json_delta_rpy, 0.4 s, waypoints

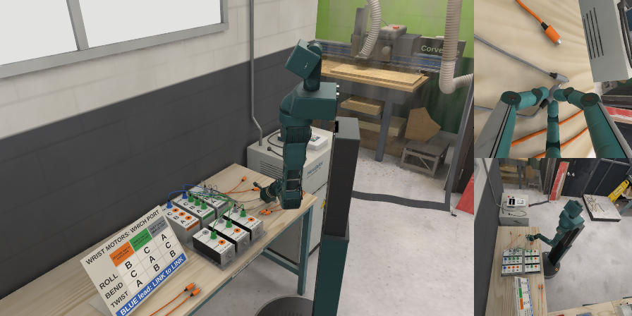R 238 -398 39, 8 -74 -67, -86 -38 32, 11, tips 0 -17 152, 9 5 150, -13 8 152. Base. Camera -25 1326 1252, 22 -85 -48, -97 -24 -2

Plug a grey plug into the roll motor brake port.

{"arm": {"position": {"x": 7.3, "y": 3.9, "z": 16.0}, "rotation": {"roll": -0.1, "pitch": -0.1, "yaw": -0.5}, "grip": 0.00, "thumb": {"thumb_x": 0.0, "thumb_y": 4.2, "thumb_z": -1.8}, "index": {"index_x": -0.5, "index_y": 0.3, "index_z": 0.0}, "middle": {"middle_x": 5.0, "middle_y": -4.0, "middle_z": -3.0}}, "base": {"forward": -0.3, "left": 0.0, "turn_left": 0.0}}
